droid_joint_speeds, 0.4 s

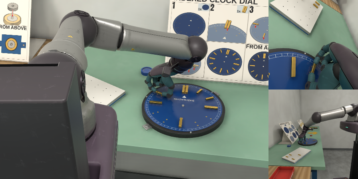R joints -1 101 -74 74 125 95 -130, 549 -214 19, 0 0 -100, 62 79 0, 13, tips 17 27 107, 17 66 108, 7 45 63, -10 43 56, -22 42 51. Torso joints 836. Base. Camera -539 -171 812, 82 3 -58, 2 -100 -2

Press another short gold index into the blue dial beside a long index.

[0.01, 0.01, 0.01, -0.01, 0.00, -0.02, -0.01, 1.00, 0.000, 0.000, 0.000, 0.000, 0.000, 0.000, 0.000, 0.000, 0.000, 0.000, 0.000, 0.000, 0.000, 0.000, 0.000, 0.000, 0.000, 0.000, 0.000]
